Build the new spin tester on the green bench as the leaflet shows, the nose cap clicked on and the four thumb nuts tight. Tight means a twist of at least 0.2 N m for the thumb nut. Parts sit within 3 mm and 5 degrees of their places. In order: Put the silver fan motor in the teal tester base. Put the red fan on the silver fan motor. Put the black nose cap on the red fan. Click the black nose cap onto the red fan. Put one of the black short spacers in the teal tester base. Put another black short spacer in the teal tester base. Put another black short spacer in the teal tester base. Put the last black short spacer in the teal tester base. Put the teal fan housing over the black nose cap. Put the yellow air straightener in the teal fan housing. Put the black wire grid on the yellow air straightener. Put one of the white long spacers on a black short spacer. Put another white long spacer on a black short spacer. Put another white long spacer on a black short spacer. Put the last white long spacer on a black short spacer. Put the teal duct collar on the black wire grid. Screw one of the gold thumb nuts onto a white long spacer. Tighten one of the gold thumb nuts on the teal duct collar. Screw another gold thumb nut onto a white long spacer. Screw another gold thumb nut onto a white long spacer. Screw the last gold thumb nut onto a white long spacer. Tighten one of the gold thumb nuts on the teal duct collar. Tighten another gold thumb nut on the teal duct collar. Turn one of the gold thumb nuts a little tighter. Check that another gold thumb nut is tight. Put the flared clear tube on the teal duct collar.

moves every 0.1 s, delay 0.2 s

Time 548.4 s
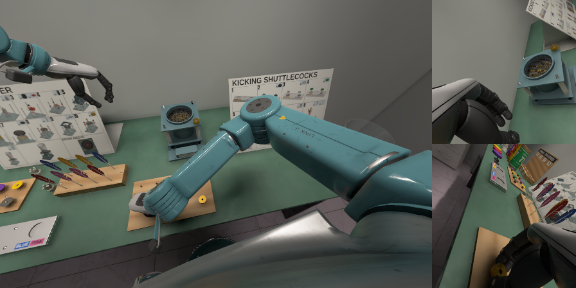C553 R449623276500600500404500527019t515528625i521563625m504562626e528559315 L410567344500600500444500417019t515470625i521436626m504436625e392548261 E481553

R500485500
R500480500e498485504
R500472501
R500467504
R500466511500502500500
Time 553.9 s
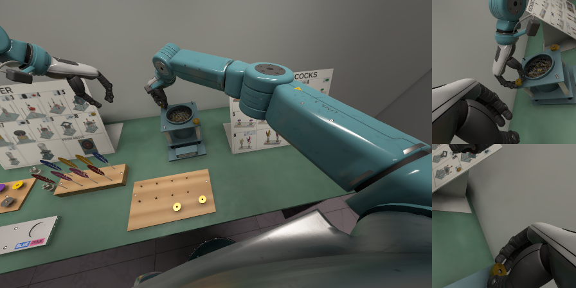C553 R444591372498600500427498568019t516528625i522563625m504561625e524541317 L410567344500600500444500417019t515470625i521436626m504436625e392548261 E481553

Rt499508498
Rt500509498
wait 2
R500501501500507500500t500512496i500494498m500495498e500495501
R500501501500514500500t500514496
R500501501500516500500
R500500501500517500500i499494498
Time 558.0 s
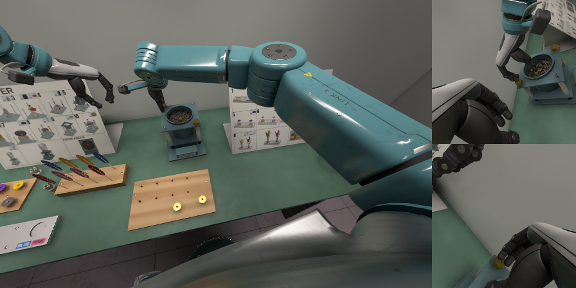C553 R447585361498600502459498591036t515522625i521572625m504572625e527533319 L410568344500600500444500417019t515470625i521436626m504436625e392549261 E481553

R507501469499481499500
R508501470500481499500
R507500469499481500500
R508500469499481500500
R507501469499481499500
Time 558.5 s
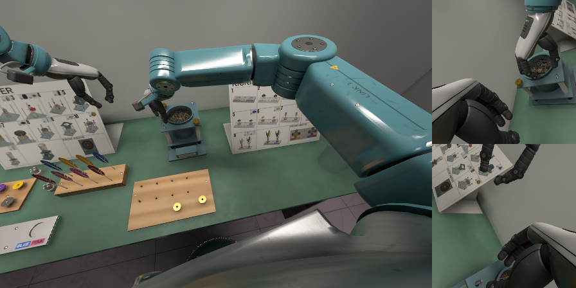C553 R451585345498600501430498572036t515522625i521572625m504572625e541532323 L410568344500600500444500417019t515470625i521436626m504436625e392549261 E481553

R507501469500482499500e514498502
R507502468500482500500
R507504469500482500500
R508508468499482499500
R508512466499482499500
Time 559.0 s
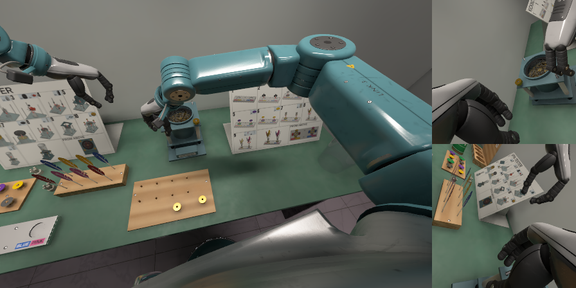C553 R455586329498600501410498545036t515522625i521572625m504572625e550532325 L410568344500600500444500417019t515470625i521436626m504436625e392548261 E481553

R509516465499482499500
R509519464500483500500e505507501
R509521464500483500500
R509521464500483499500
R508520464499483499500
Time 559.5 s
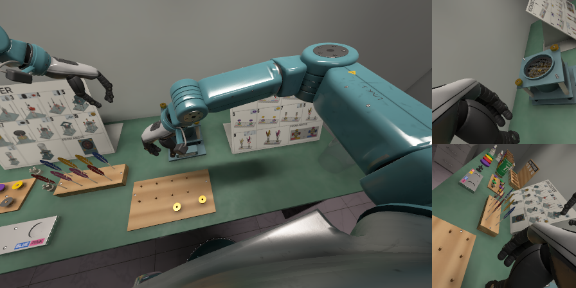C553 R460593310499600501401499514036t515522625i521572625m504572625e554535325 L410567344500600500444500417019t515470625i521436626m504436625e392548261 E481553

R508520464499483500500
R509520465500483499500
R508519467500484499500
R507519469500486500500e494509498
R506519476500490500500
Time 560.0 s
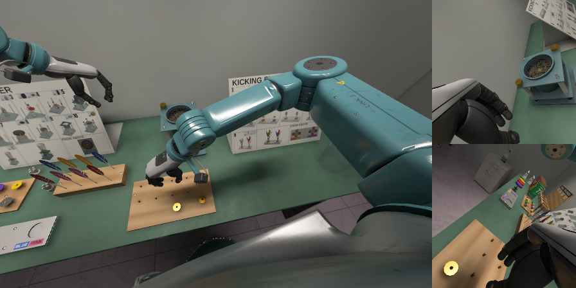C553 R464603291500600501402500482036t515522625i521572625m504572625e554541325 L410567344500600500444500417019t515470625i521436626m504436625e391548261 E481553

R505520482500494500500
R503521488
R501522491499499500500
R501519494
R501515495
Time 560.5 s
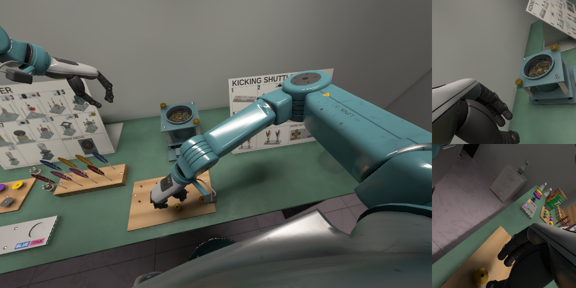C553 R467614281500600501405500470036t515522625i521572625m504572625e551548324 L410567344500600500444500417019t515470625i521436626m504436625e392548261 E481553

R501509498
hold
hold
hold
R500505500
R501510500500499500500
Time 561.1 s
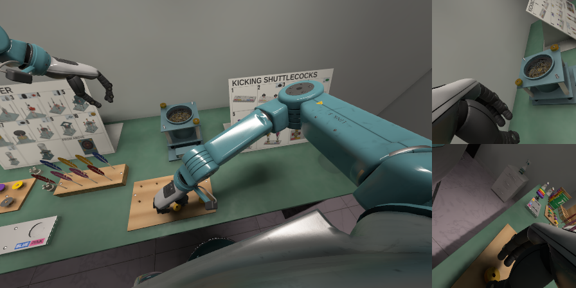C553 R467620280500600500405500469036t515522625i521572625m504572625e551554322 L410567344500600500444500417019t515470625i521436626m504436625e392548261 E481553

R501511500
R500509500
hold
R500502500
hold
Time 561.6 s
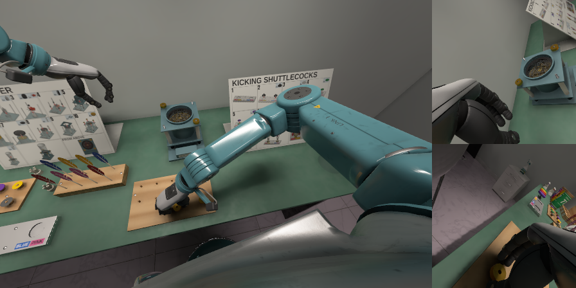C553 R467624280500600500405500469036t515522625i521572625m504572625e551556322 L410567344500600500444500417019t515470625i521436626m504436625e392548261 E481553

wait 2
Rt500506500i500496500m500495500
hold
Rt500506500i500496500m500495500
Rt500505500i500496500m500495500
Rt500505500i500496500m500495500
Rt500505500i500496500m500495500
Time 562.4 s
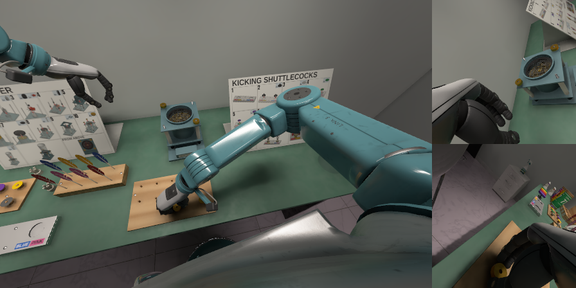C553 R467624280500600500405500469026t515527625i521568625m504567625e551556322 L410567344500600500444500417019t515470625i521436626m504436625e392548261 E481553

Rt500500499i500495500m500500499
Rt500503499i500499500m500498499
Rt500508498i500498499m500497499
Rt501510498i500498499
Rt500508498
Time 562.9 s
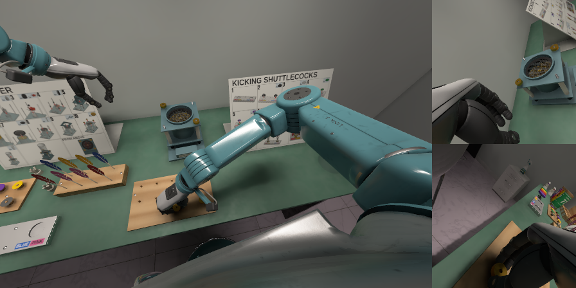C553 R467624280500600500405500469021t515528625i521564626m504564625e551556322 L410567344500600500444500417019t515470625i521436626m504436625e392548261 E481553

hold
Rt500506498
Rt500506499m500496499
hold
R500499500
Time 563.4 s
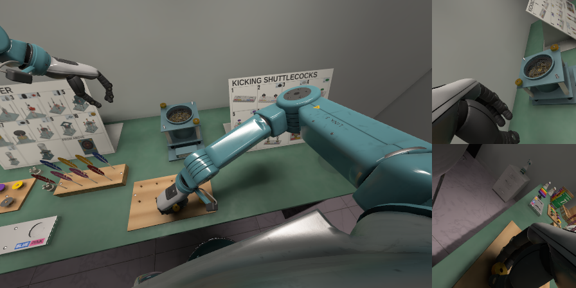C553 R467624280500600500405500469019t515531624i521564625m504564626e551556322 L410567344500600500444500417019t515470625i521436626m504436625e392548261 E481553

R500496500
R500492500
R500490500
R500488500
R500483500
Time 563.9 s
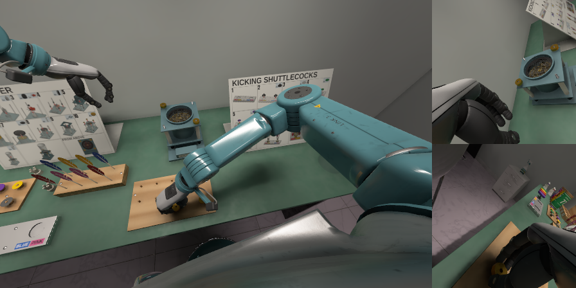C553 R467623280500600500405500469019t515530625i521564625m504564626e551555322 L410567344500600500444500417019t515470625i521436626m504436625e392548261 E481553

R500478500e499482504
R501471501
R500466505500501499500
R501465514500503500500
R502469525500505500500
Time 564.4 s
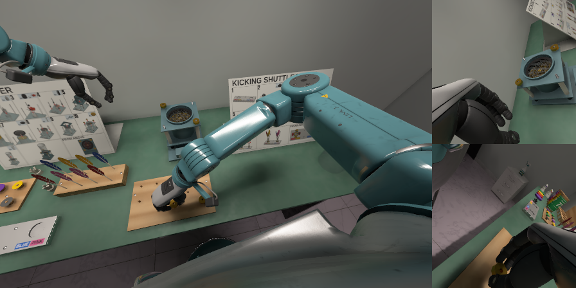C553 R468612280500600500405500469019t515530625i521564625m504564626e551548324 L410567344500600500444500417019t515470625i521436626m504436625e392548261 E481553

R502474536500507500500
R502477544500508500500
R502478548500509500500
R503479549500510500500
R503479549500510500500e513486499
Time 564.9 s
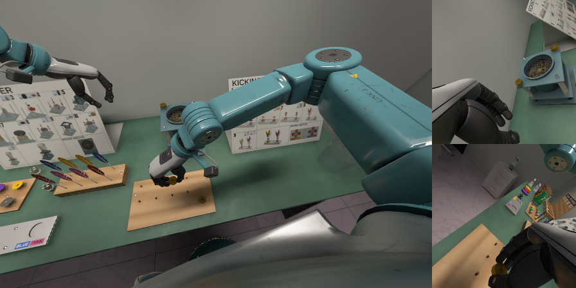C553 R468597295500600500402500478019t515530625i521564625m504564626e559536325 L410567344500600500444500417019t515470625i521436626m504436625e392548261 E481553

R504480549500509500500
R503482548500509500500
R503485547500509499500
R502489545501507500500t500507498i500496499m500496498
R502492542501506500500t500508498
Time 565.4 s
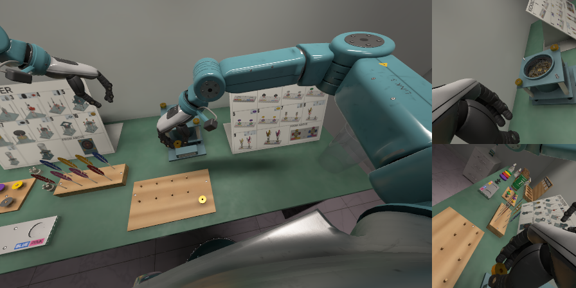C553 R470586320500600500400500495019t515530625i521564625m504564626e565531325 L410567344500600500444500417019t515470625i521436626m504436625e392548261 E481553

R503496540500506500500e496499500
R503497540500506500500i500496499
R503499541501506500500
R503501541501505500500
R503500541501505500500
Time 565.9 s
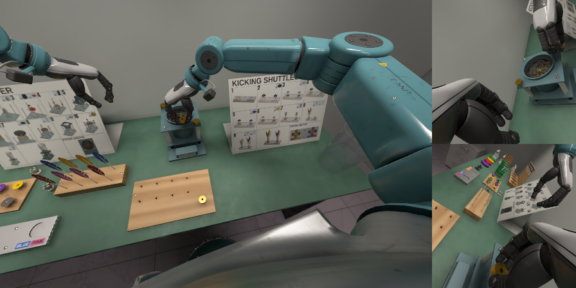C553 R471582343500600500400500507018t515531625i521564625m504564625e564531325 L410568344500600500444500417019t515470625i521436626m504436625e392548261 E481553

R503499540501506500500
R503499540500506500500
R502499540500505500500
R502500536501504500500
R502500530501504500500
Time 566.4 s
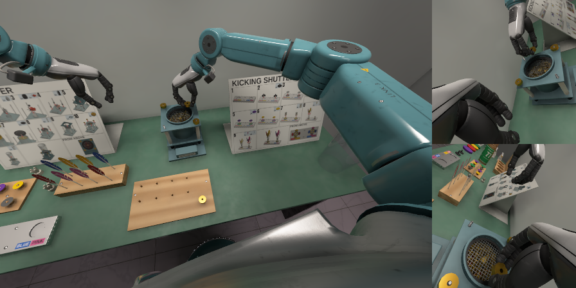C553 R472582365500600500401500517018t515531625i521564625m504564625e557534325 L410568344500600500444500417019t515470625i521436626m504436625e392548261 E481553

R502502520501503500500
R501505511
R500507505t501507498m501496499
R500508502t501506498i500498499
R500506500
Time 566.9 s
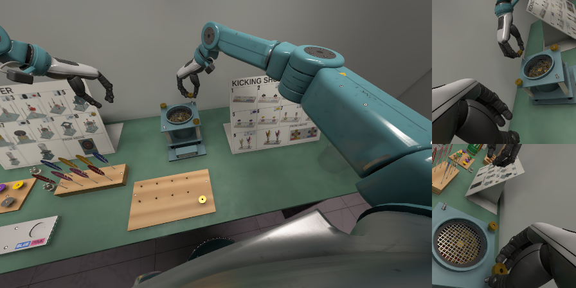C553 R473583378500600500402500522018t515531625i521564625m504564625e547536324 L410568344500600500444500417019t515470625i521436626m504436625e392548261 E481553

hold
R500500500t500506499m500497499
hold
hold
R501502499
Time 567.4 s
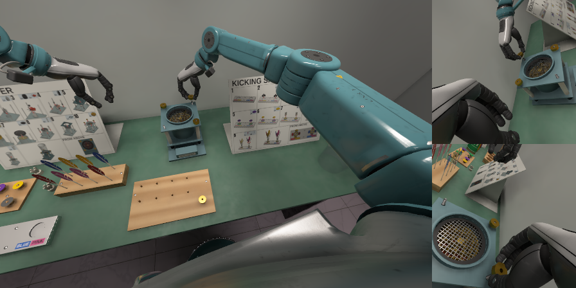C553 R473586378500600500403500522019t516530624i521564625m504564626e547537324 L410568344500600500444500417019t515470625i521436626m504436625e392548261 E481553

R501504499501501500500e506498501
R501504499
R501503500
R500503500
R500503500
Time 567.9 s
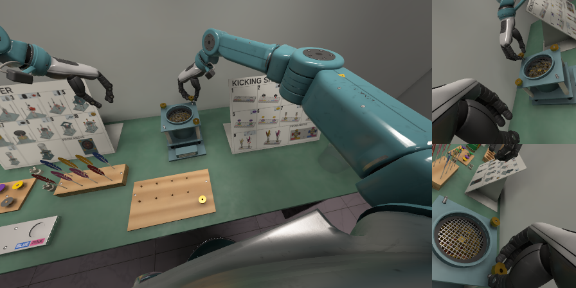C553 R473587378500600501403500523019t516530625i521564625m504564626e548537324 L410568344500600500444500417019t515470625i521436626m504436625e392548261 E481553

R500503500
R500503500
hold
hold
hold
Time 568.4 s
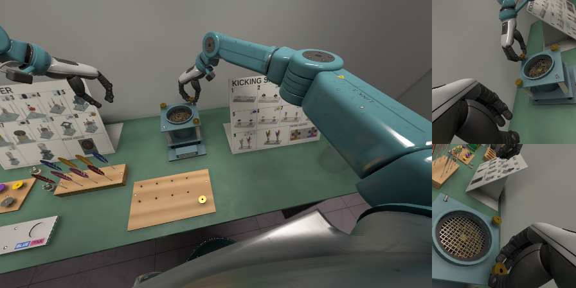C553 R474588378500600501403500523019t516530625i521564625m504564626e548538324 L410567344500600500444500417019t515470625i521436626m504436625e392548261 E481553

R500501500
R500502500
R499503500
R499503500
R500503500
R500503500
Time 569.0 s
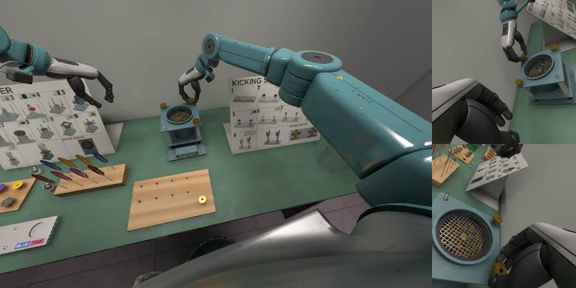C553 R473589378500600501403500523019t516530625i521564625m504564626e548538324 L410567344500600500444500417019t515470625i521436626m504436625e392548261 E481553

R500503500
R500502500
hold
R500500500
hold
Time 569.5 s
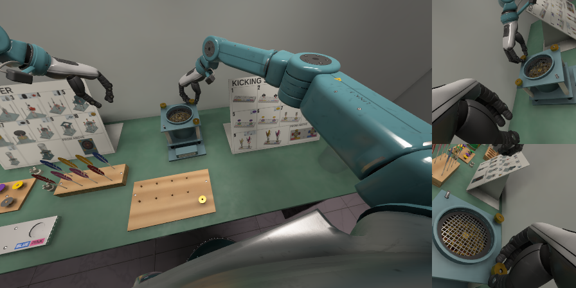C553 R473591378500600501403500523019t516530625i521564625m504564626e548539324 L410567344500600500444500417019t515470625i521436626m504436625e392548261 E481553

hold
R500500500500507500500t500509497i499496499m500496498
R500500500500515500500t500510497m500495498
R500500500500519500500
R500500500500519500500
R500500500500519501500i500496499e506487501
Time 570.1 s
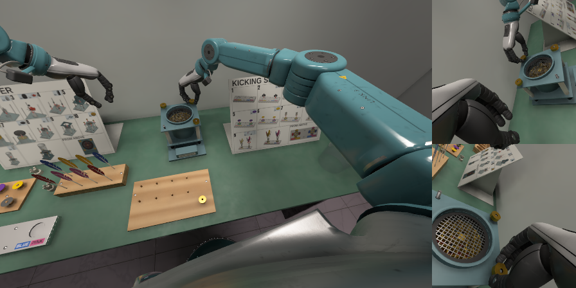C553 R473591378500600501407500536018t515531624i521563625m504564625e550538325 L410567344500600500444500417019t515470625i521436626m504436625e392548261 E481553

R500499500500519501500
R500500500500519500500
R500500501500519500500
R500500501500519500500t501509498
R500500500500519500500
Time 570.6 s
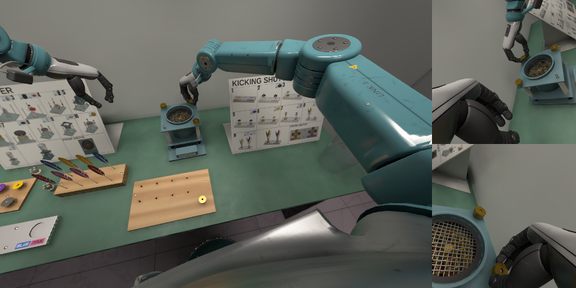C553 R473591378500600501425499566018t515531624i521563625m504564626e553532325 L410568344500600500444500417019t515470625i521436626m504436625e392548261 E481553

R500499500500519500500
R500500500500519500500e490491499
R500500500500519500500
R500500500500519500500
R500499500500519500500
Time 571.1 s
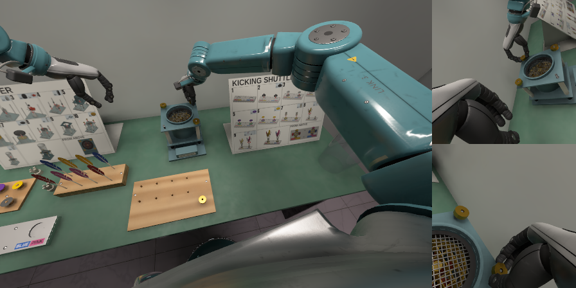C553 R473591378500600501451499587018t516531624i521564625m504564626e550528324 L410567344500600500444500417019t515470625i521436626m504436625e392548261 E481553

R500500500500519500500
R500500500500519500500
R500500500500519500500
R500500500500519500500i499495499m500494498
R500500500500518499500e480499495
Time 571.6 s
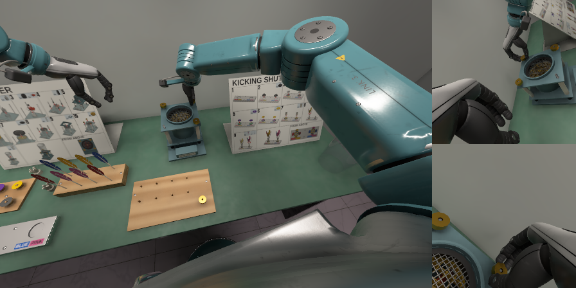C553 R473591378501600501484499599018t516531624i521564625m504564626e543526323 L410567344500600500444500417019t515470625i521436626m504436625e392548261 E481553

R500500500500518499500
R500500500500519500500t500510497
R500500500500519500500t500512496i500494498
R500500499500517500500t500513496i500493498m501493497
R500500499500511500500
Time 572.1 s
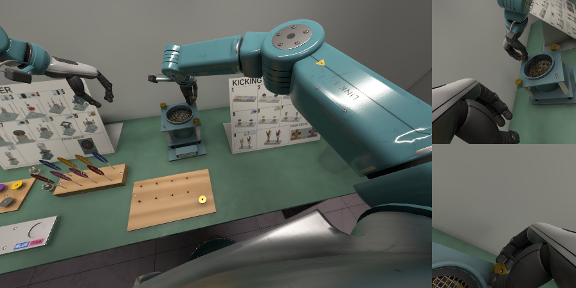C553 R473590378501600501519499598017t516531624i520564625m504564626e533527320 L410567344500600500444500417019t515470625i521436626m504436625e392548261 E481553

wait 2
Rt500509498i500495499m500494498
Rt500503499i500498499m500498499
Rt500499500i500501500m500501500
Rt500499500i500501500m500501500
Rt500498500i500502500m500502500
Rt500498500i500502500m500502500
Rt500497500i499503500m500503500
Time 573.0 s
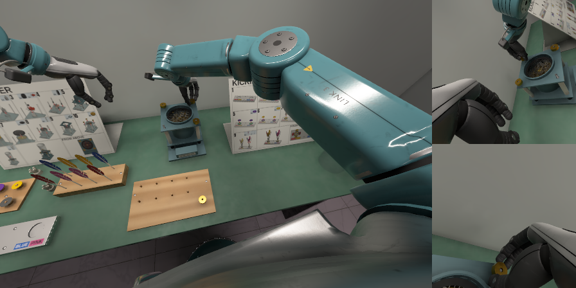C553 R473590378501600500531499595021t516530624i521566625m504567626e527529319 L410567344500600500444500417019t515470625i521436626m504436625e392548261 E481553

Rm500502500
Rt500497500i500501500
R500500500t500497500i500499500
Rm500499500
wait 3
R500493500i500501500
R500487500
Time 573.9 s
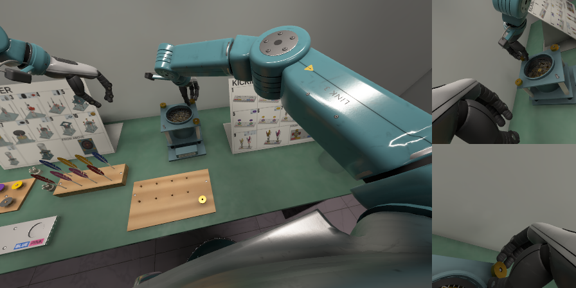C553 R473590378501600500531499595026t515527624i521567625m504568626e528529319 L410567344500600500444500417019t515470625i521436626m504436625e391548261 E481553

R500484500t500499500
R500486499500499500500
R500491499
hold
R500500500
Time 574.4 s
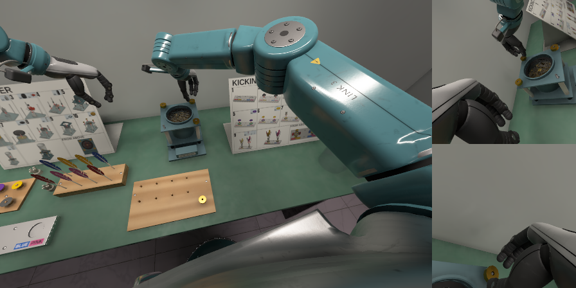C553 R473584378501600501530499595028t515525624i521568625m504568626e529526319 L410567344500600500444500417019t515470625i521436626m504436625e392548261 E481553

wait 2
R501499495500496500500t500496500i500504500m500504499
R502499490500492500500e515489504
R503499485500488500500m500503500
R503500481500485500500
R504501479499483500500
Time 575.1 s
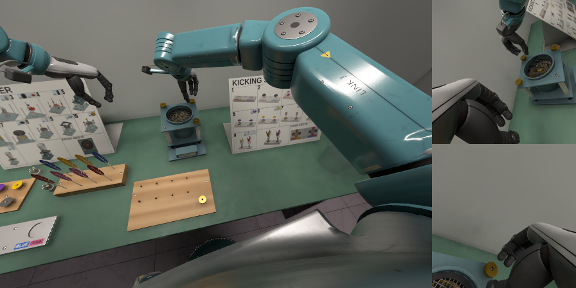C553 R473584375501600501523499597035t515522624i521572625m504572625e532523320 L410567344500600500444500417019t515470625i521436626m504436625e392548261 E481553

R504501478499482500500
R504500478499482500500
R503500478500482500500
R503500478500482500500
R504501477499482500500e521493500
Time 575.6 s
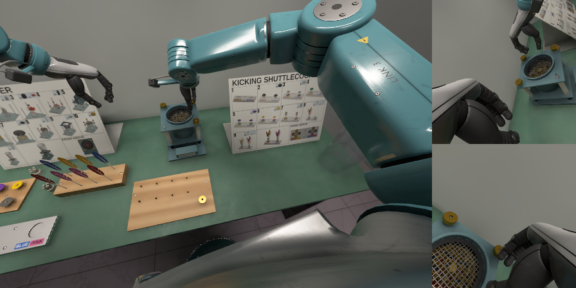C553 R475584364501600501491499600036t515521624i521572625m504572625e546519323 L410567344500600500444500417019t515470625i521436626m504436625e392548261 E481553

R504501477499482500500
R503500477499482500500
R503501478499481500500
R504500479499481500500
R504500478499482500500
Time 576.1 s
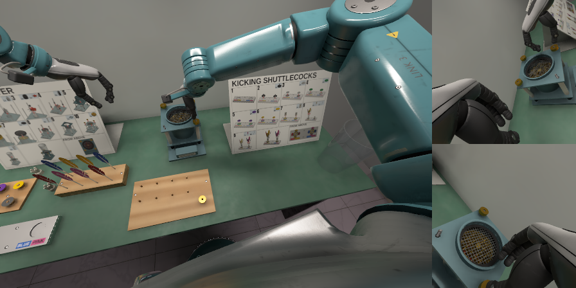C553 R477585352501600501459499591036t515521624i521572625m504572625e557517323 L410568344500600500444500417019t515470625i521436626m504436625e392549261 E481553

R504500477500482500500
R504501477500482500500
R503502477499482500500e513498498
R503502478499482500500
R504501478499482500500
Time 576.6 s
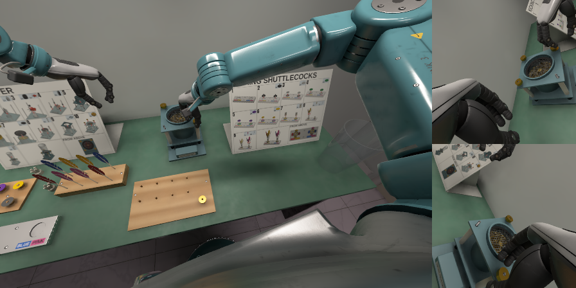C553 R479585340500600501431499572036t515521624i521572625m504572625e566518323 L410568344500600500444500417019t515470625i521436626m504436625e392549261 E481553

R504503477500482500500
R504506476500483500500
R503510476499483499500
R503512476499483499500
R504513475499483500500e504504500
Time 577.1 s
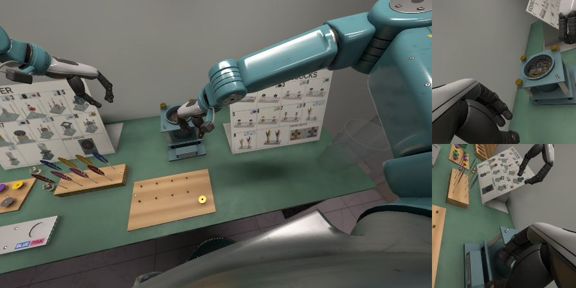C553 R481587328500600501411500546036t515521624i521572625m504572625e572518322 L410567344500600500444500417019t515470625i521436626m504436625e391548261 E481553

R504515474500484500500
R504515474500484500500
R504515473499483500500
R504515474499483500500e498504501
R504515474500484500500
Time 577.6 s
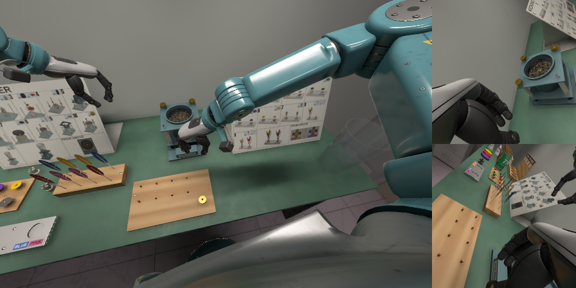C553 R483593314500600501401500517036t515521624i521572625m504572625e574520322 L410567344500600500444500417019t515470625i521436626m504436625e392548261 E481553

R504515474500484500500
R505515473499483500500
R504515474499483500500
R504514475500484500500e489501502
R504514476500485500500
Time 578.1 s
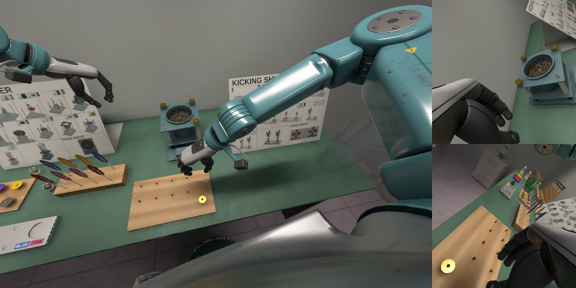C553 R486602300500600501401500486036t515521624i521572625m504572625e573523323 L410567344500600500444500417019t515470625i521436626m504436625e392548261 E481553

R503514478500487500500
R502516482499491500500
R502518487499494500500
R502520491
R501521492
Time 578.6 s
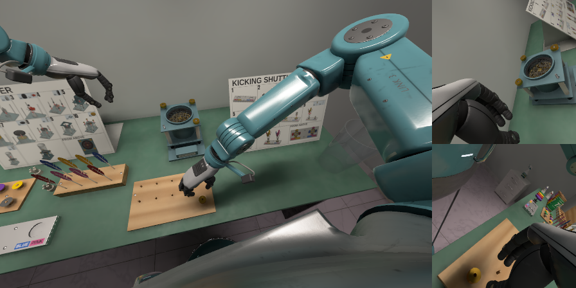C553 R487610289500600500407500464036t515521624i521572625m504572625e567526324 L410567344500600500444500417019t515470625i521436626m504436625e392548261 E481553

R501519494
R501516496
R501509498
hold
hold
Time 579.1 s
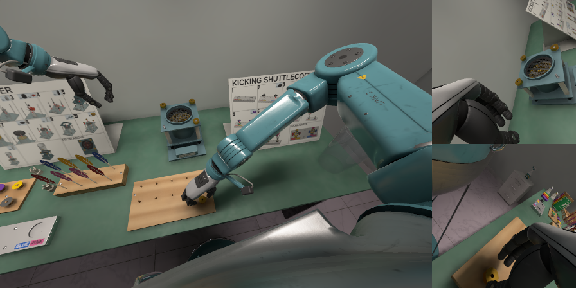C553 R488619286500600500407500463036t515521624i521572625m504572625e567537325 L410567344500600500444500417019t515470625i521436626m504436625e392548261 E481553

R500505500501499500500
R501510500
R501511500
R500509500
R500505500
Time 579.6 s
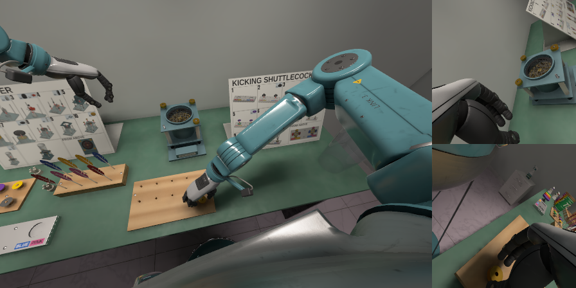C553 R488622286500600501407500462036t515521624i521572625m504572625e567539324 L410567344500600500444500417019t515470625i521436626m504436625e392548261 E481553

R500502500
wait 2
Rt500503500i500498500m500497500
Rt500505500i500495500m500495500
Rt500505500m500495500
Rt500504500i500495500m500495500
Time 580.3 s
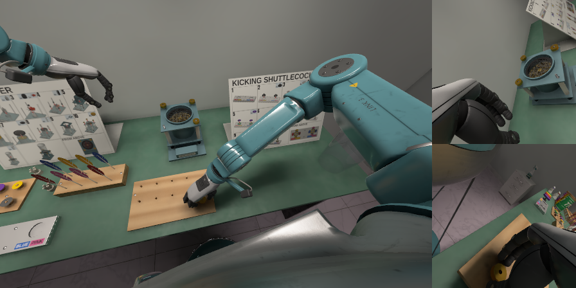C553 R488624286500600501407500462036t515521624i521572625m504572625e566541324 L410567344500600500444500417019t515470625i521436626m504436625e392548261 E481553

Rt500504500i500495500m500495500
Ri500495500m500495500
Rt500501500i500495500m500494500
Ri500499500m500499500
Rt500506499i500498499m500499499
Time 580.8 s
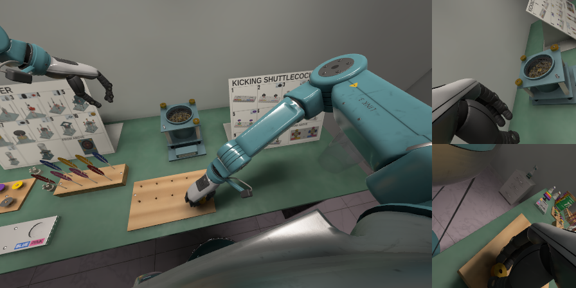C553 R488624286500600501407500462021t515528624i521564625m504564626e566541324 L410567344500600500444500417019t515470625i521436626m504436625e392548261 E481553

Rt500510498i500497499
Rm500498499
Ri500495499m500496499
Rt501505499i500496499
hold
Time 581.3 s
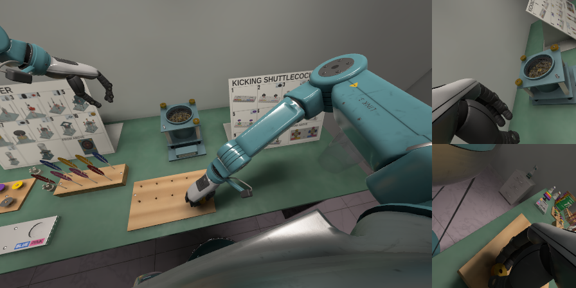C553 R488624286500600501407500462020t515529624i521564625m504564626e566541324 L410567344500600500444500417019t515470625i521436626m504436625e392548261 E481553

hold
R500496500m500497499
R500492500
R500490500
R500489500
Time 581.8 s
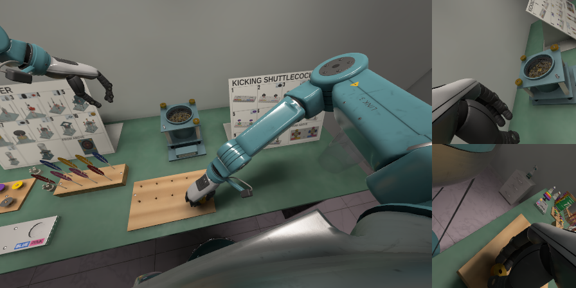C553 R488623286500600501407500462019t516528625i521563625m504563626e567541324 L410567344500600500444500417019t515470625i521436626m504436625e392548261 E481553

R500485500
R500480500
R499472501e498470500
R498467503
R495466509500499499500
